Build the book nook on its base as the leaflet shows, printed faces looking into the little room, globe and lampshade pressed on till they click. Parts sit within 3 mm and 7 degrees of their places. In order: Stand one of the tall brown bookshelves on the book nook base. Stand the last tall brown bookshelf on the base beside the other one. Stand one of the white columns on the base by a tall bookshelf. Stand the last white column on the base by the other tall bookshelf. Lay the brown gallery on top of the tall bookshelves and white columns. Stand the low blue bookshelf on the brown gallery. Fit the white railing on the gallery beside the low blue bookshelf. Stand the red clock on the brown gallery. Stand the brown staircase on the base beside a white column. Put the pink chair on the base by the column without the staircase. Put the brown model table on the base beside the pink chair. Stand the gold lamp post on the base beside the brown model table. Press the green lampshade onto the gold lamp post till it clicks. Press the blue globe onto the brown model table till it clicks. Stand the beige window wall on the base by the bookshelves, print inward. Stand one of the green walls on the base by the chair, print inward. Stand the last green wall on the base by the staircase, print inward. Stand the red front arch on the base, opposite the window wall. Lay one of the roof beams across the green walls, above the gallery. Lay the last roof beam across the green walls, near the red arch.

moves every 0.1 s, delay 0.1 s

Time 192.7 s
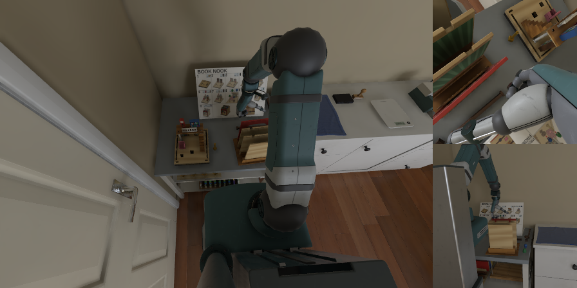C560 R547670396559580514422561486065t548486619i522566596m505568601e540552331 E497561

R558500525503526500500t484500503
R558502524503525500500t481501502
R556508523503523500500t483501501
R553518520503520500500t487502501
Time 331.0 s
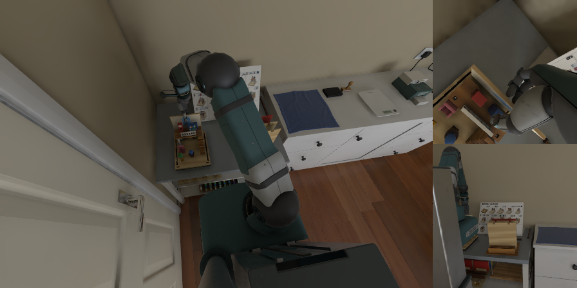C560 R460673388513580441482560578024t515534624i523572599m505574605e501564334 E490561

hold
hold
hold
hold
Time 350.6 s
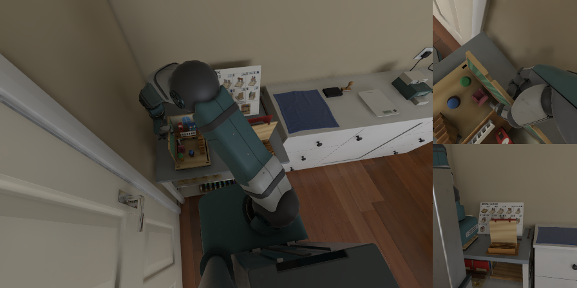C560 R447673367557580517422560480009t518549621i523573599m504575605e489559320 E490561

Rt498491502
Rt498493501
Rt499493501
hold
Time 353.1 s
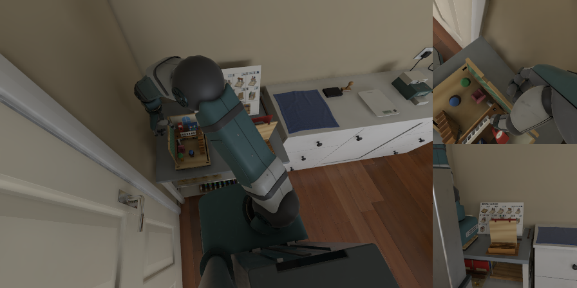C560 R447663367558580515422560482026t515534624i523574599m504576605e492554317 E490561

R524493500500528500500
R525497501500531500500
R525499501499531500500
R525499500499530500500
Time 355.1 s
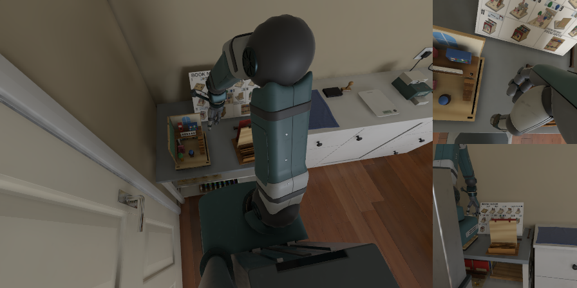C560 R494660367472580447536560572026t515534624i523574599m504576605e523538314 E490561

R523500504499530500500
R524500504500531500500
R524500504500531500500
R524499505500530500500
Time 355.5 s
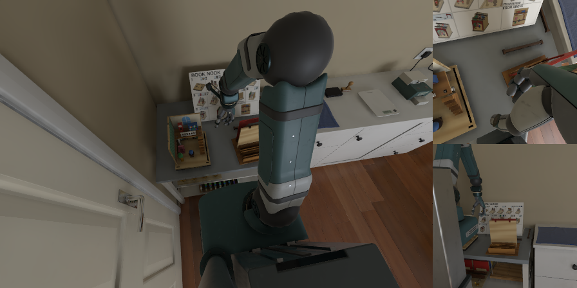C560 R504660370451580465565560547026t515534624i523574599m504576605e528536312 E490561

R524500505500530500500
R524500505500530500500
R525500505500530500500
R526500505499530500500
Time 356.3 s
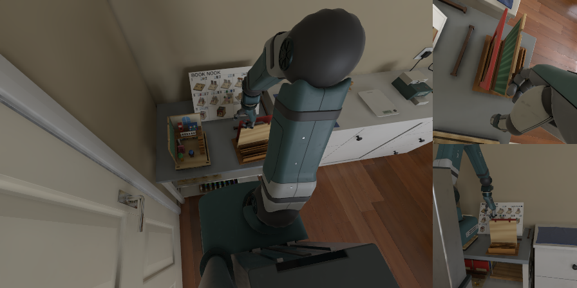C560 R526660376443580519576560476026t515534624i523574599m504576605e536535310 E490561

R526500505500530500500
R527500504500530500500
R528501504500530500500
R527503504500530500500
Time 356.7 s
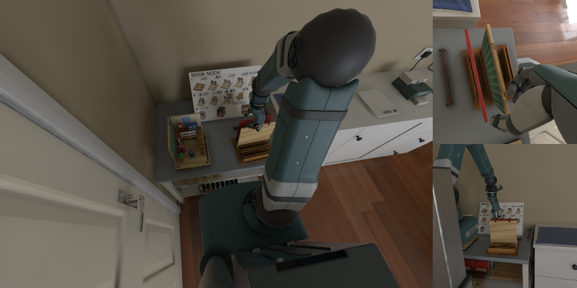C560 R538660379457580542557560444026t515534624i523574599m504576605e539535311 E490561

R525504503500529500500
R521507503500523500500
R515510502500517500500
R508507501500509500500
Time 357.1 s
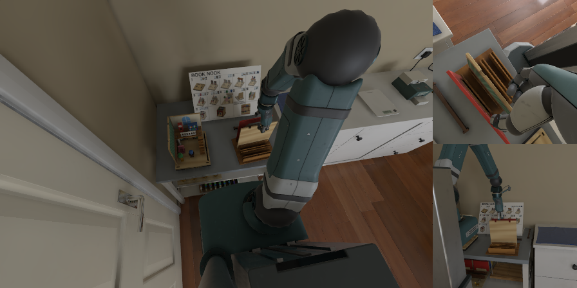C560 R550662381478580556529560426026t515534624i523574599m504576605e542537313 E490561

hold
hold
hold
Rt500509499
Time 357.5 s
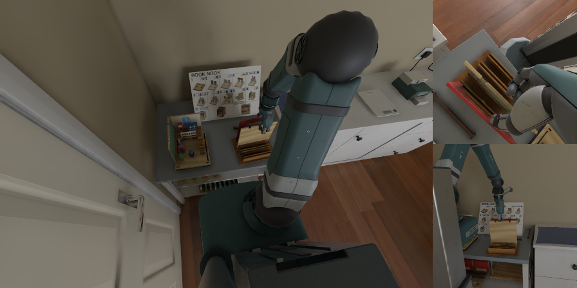C560 R552663382482580558523560424026t515534624i523574599m504576605e543537315 E490561

Rt502515497
hold
hold
hold
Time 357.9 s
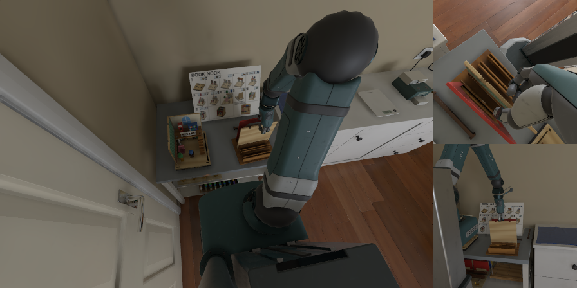C560 R552663381482580558524560424013t517547622i523574599m504576605e543537315 E490561

Rt500501499
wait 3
R500509501
R500518501
R500520501
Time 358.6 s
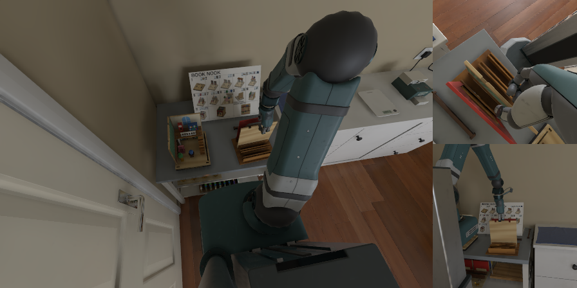C560 R552665382482580558524560424011t517549621i523574599m504576605e543538316 E490561

R500518500
R500513499
R500509500
R500506502
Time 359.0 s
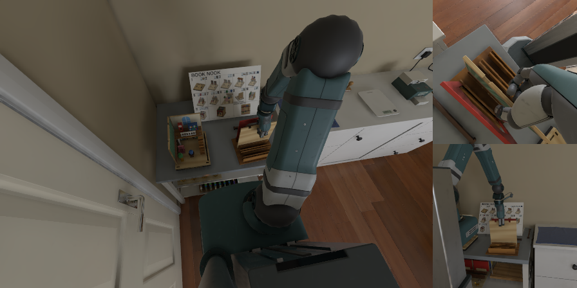C560 R552673382482580558524560424011t517549621i523574599m504576605e544542321 E490561

R499504502
hold
hold
hold
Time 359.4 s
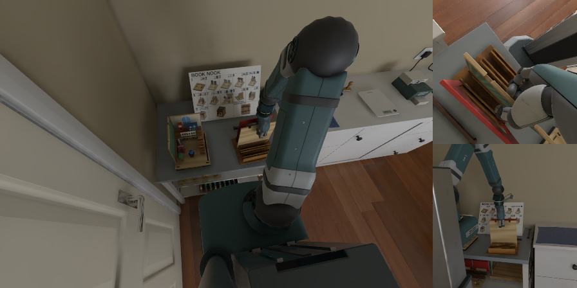C560 R552675382482580558524560424011t517549621i523574599m504576605e544543323 E490561

Rt502513493
hold
Rt503512493
Rt503512492
Rt503511492
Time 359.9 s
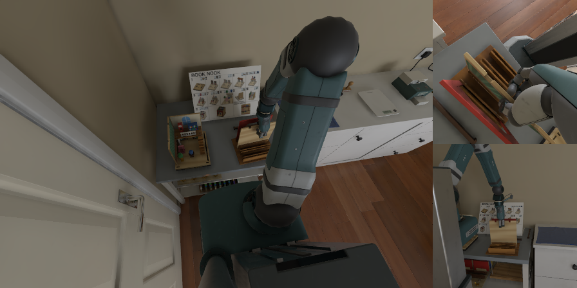C560 R552675382482580558524560424001t519559615i523574599m504576605e544543323 E490561

Rt503511491
Rt503511492
Ri500499500
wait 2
R500495501
R500489501
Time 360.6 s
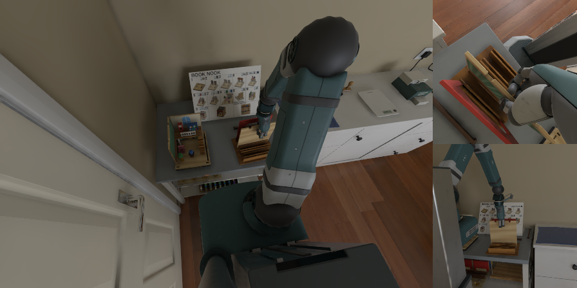C560 R552674382482580558524560424000t520561614i523575599m505577605e544543323 E490561

R500483500
R500479499
R500479500
R500482500
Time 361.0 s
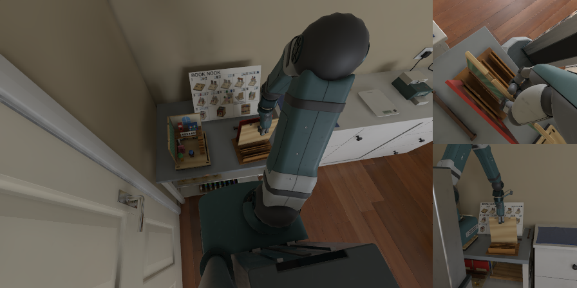C560 R552667382482580558524560424000t520561614i523575599m505578605e543540318 E490561

R500490500
hold
hold
R495495494499497500500
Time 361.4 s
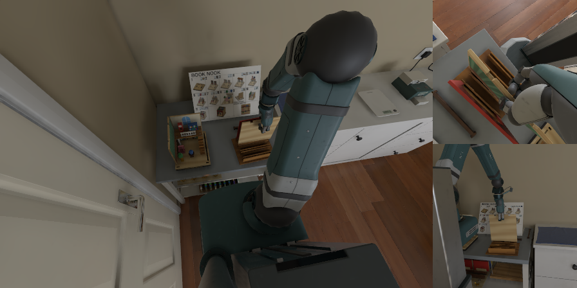C560 R552663382482580558524560424000t521561614i523575599m505577605e543538315 E490561

R489491487499493500500
R482491478500488500500
R476495473500485500500t501510493
R473498470500483500500
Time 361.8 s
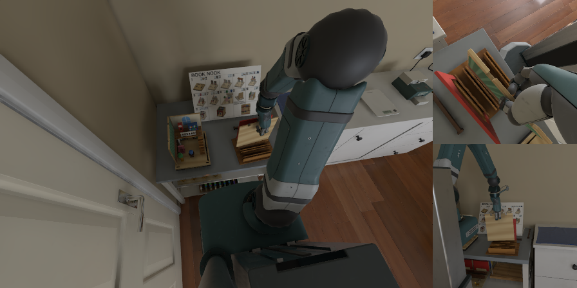C560 R545660375475580555533560427000t521561614i523575599m504577605e541535309 E490561

R473499469499482500500
R473500471499481500500
R474501474499481500500
R475501478499481500500
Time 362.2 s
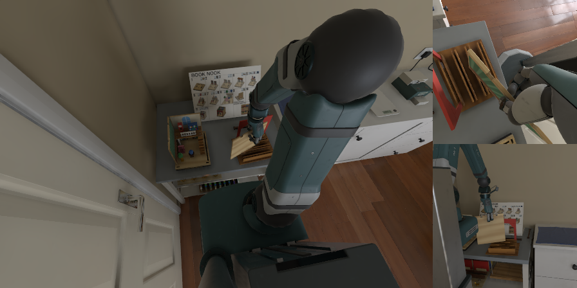C560 R533660362461580546552560439000t520562614i523575599m504578605e537531300 E490561

R475500482500482500500
R475500485500482500500
R476501488499481500500
R476501492499481500500
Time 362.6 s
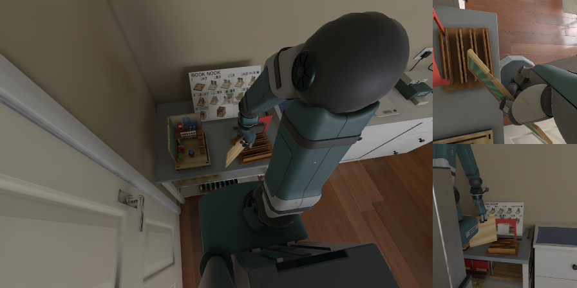C560 R521660354450580533567560456000t520562614i523576599m504578605e534530295 E490561

R475501495500482500500
R474500500500482500500
R473500504500481500500
R472501509500482500500
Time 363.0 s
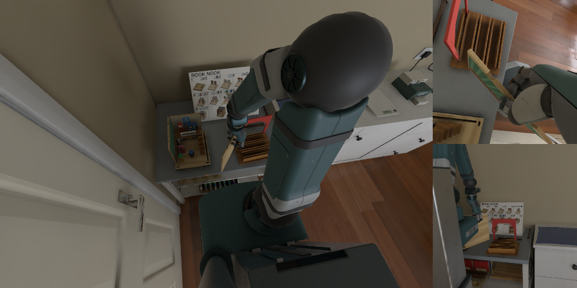C560 R510661352443580517576560476000t520562614i523576599m504577605e531530296 E490561

R471501514500482500500
R469501521500482500500
R467501526500482500500
R466502529500482500500
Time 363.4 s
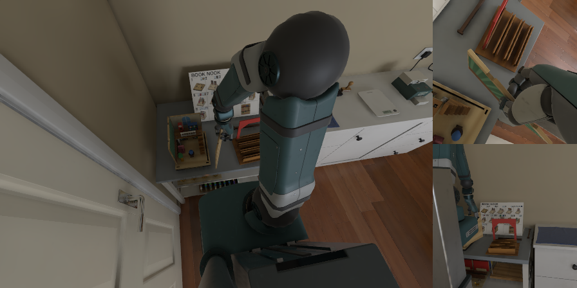C560 R496662359440580500580560497000t520562614i523576599m504578605e526533303 E490561

R466503529500482500500
R471505525500485500500
R477507520500489500500
R486511512501493501500
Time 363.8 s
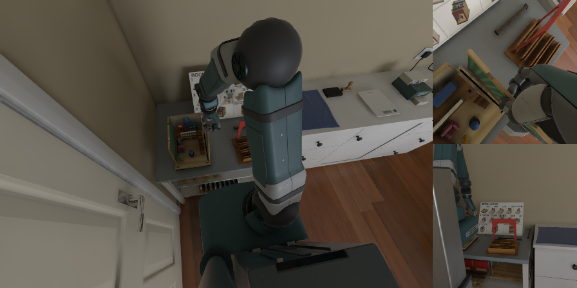C560 R482664369442580485579560516000t520562614i523576599m504578605e518539313 E490561

R494513506501497501500
R499508502
R500502500500500500500
hold
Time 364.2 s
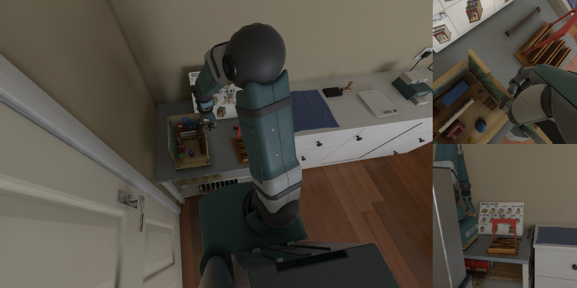C560 R479668372443580482577560520000t520562614i523575599m504578605e515543318 E490561

hold
R501501499
R501502497
R501502497
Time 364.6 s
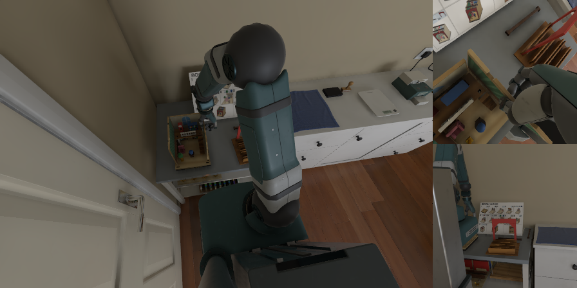C560 R479668371443580482577560520000t520562614i523576599m504578605e515543318 E490561

hold
hold
hold
R500501500
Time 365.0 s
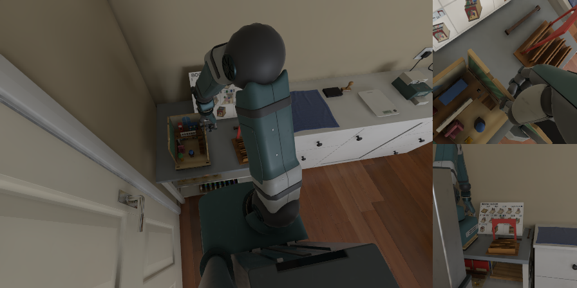C560 R480669371443580482577560520000t520562614i523576599m504578605e515543318 E490561

R500502501
R500503501
R500504500
R500504499
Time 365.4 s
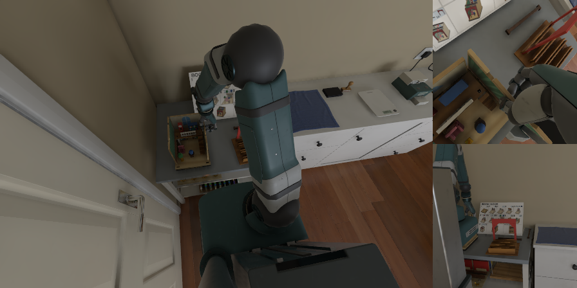C560 R480670371443580482577560520000t520562614i523575599m504577605e515544319 E490561

R500504499
hold
hold
hold
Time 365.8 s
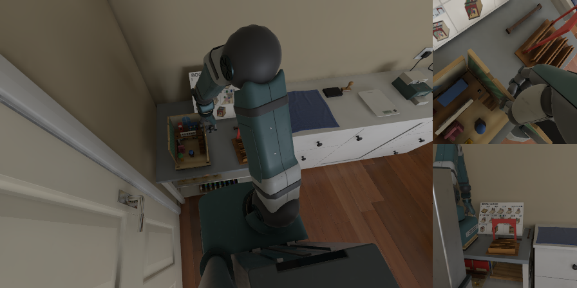C560 R479671371443580482578560520000t520562614i523576599m504578605e514544320 E490561

hold
hold
R500502501
R500503501
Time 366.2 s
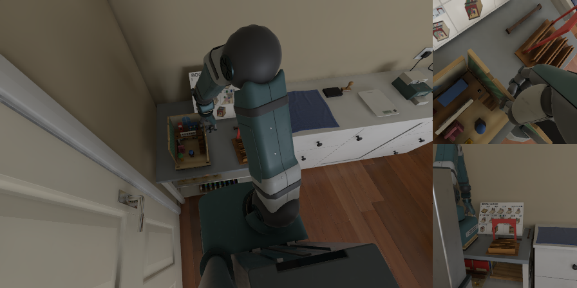C560 R479671371443580482577560520000t520562614i523576599m504578605e514544320 E490561

R500504501
R499504501
hold
hold
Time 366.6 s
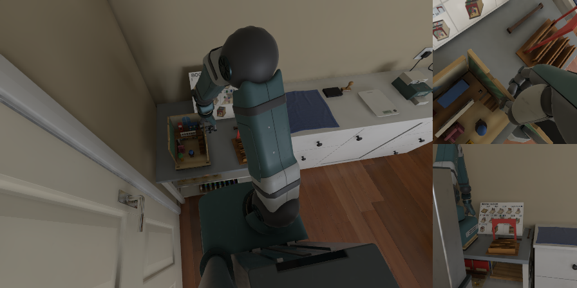C560 R479673371443580482578560520000t520562614i523575599m504577605e513545321 E490561

hold
Rt497487507i500499500m500499500
Rt498487507i500499500m500499500
Rt499487507i500501500m500501500
Rt498486505i500501500m500501500
hold
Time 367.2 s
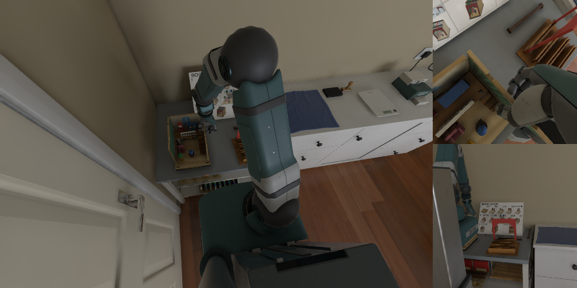C560 R479673372443580482577560520010t518550620i523575599m504577605e513545321 E490561

Rt498492502
R500501500t498492501
Rt498493501
hold
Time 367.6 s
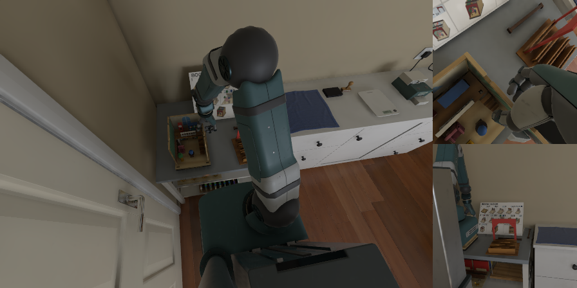C560 R479673372443580482577560520022t517540624i523576599m504578605e513545321 E490561

hold
R502499500
R504499501
hold
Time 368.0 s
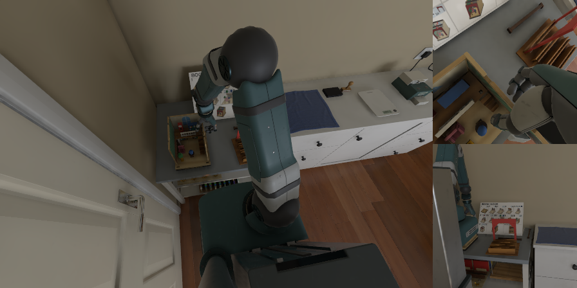C560 R479673372443580482577560520027t515535624i523576599m504578605e513545321 E490561

hold
R500497500
R500493500
R501489500
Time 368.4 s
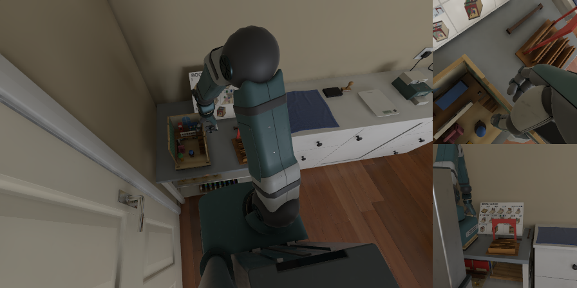C560 R480672372443580482577560520027t515534624i523576599m504578605e514545321 E490561

R500487500
R500485500
R500484500
R500489500
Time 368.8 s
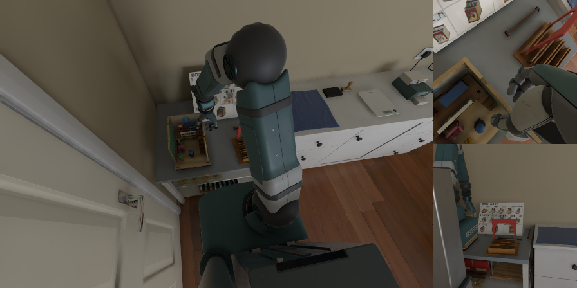C560 R480667372443580482577560520027t515534624i523576599m504578605e516542318 E490561

hold
hold
hold
R500506499501503501500
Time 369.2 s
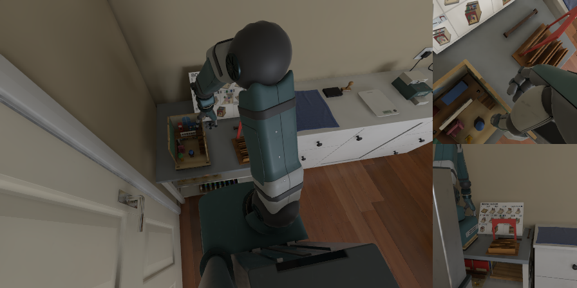C560 R480664372443580482577560520027t515534624i523576599m504578605e516541316 E490561

R499511499502505501500
R499512500
R500511500
R500510500
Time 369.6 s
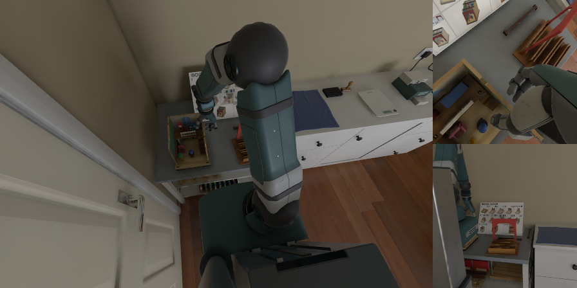C560 R480668372441580486578560518027t515534624i523576599m504578605e515542318 E490561

R500509500
R500507500
R500505500
R499503500
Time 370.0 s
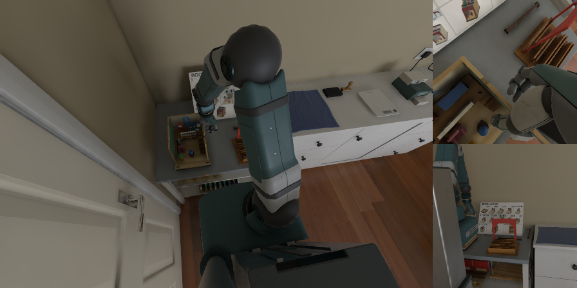C560 R480672372441580486578560518027t515534624i523576599m504578605e514544320 E490561

R497502500
hold
hold
hold
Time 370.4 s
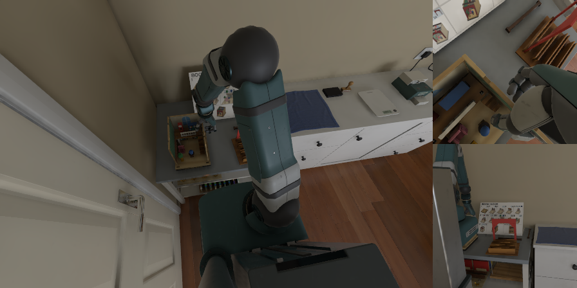C560 R479673372441580486578560518027t515534624i523576599m504578605e513545321 E490561

Rt500506499
Rt501509497
Rt501509497
Rt501509497
Rt501508497
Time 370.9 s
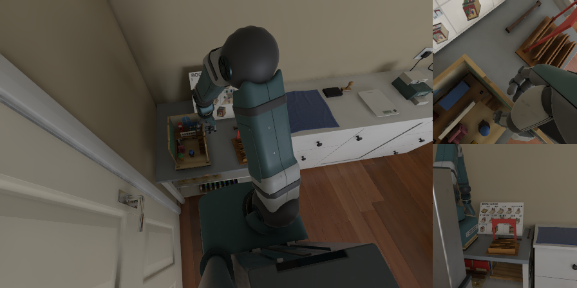C560 R479673372441580486578560518020t516542622i523576599m504578605e513545321 E490561

Rt502508497
Rt502508496
Rt502508496
Rt502508496
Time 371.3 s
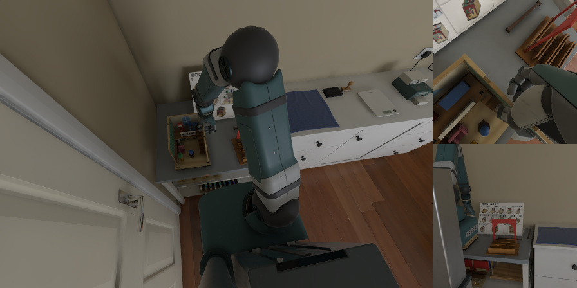C560 R479673372441580486578560518010t518551619i523576599m504578605e513545321 E490561

Rt501506497
Rt501506497
Rt501505497
Rt501505497
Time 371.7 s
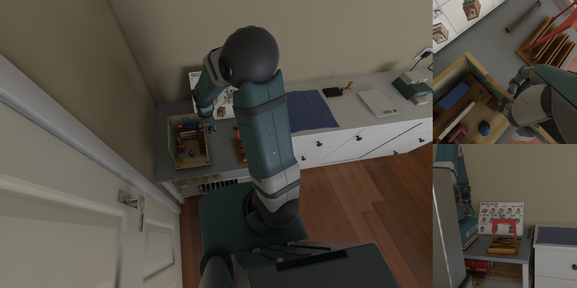C560 R479673372441580486578560518003t519559615i523576599m504578605e513545321 E490561

Rt501505497
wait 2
Rt501504498
Rt500495504
Rt501492505
Rt501491505
Rt499491504
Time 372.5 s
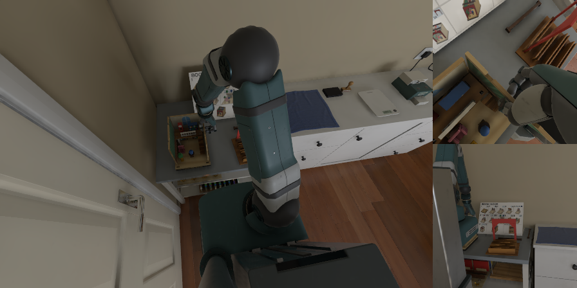C560 R479673372441580486578560518004t520558617i523576599m504578605e513545321 E490561

Rt497492504m500501500
Rt497492503
Rt497493502
Rt498495501
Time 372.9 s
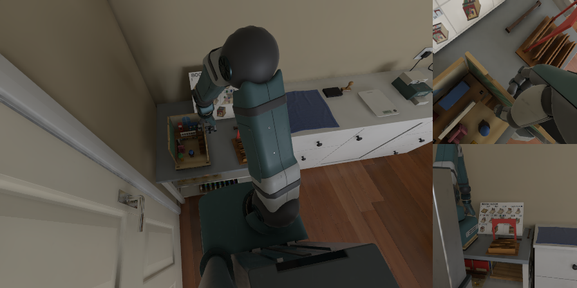C560 R479673372441580486578560518015t518547622i523576599m504578605e513545321 E490561

Rt499494501
Rt499494502
Rt499494501
Rt499494501
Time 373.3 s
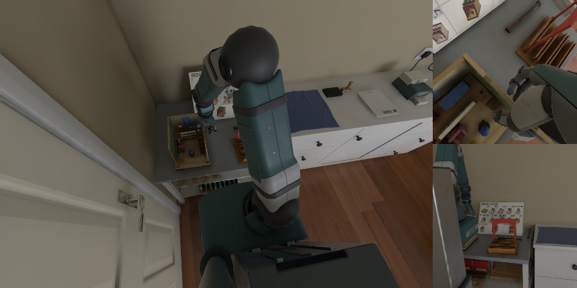C560 R479673372441580486578560518022t516540623i523576599m504579605e513545321 E490561

hold
hold
hold
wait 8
R502500500
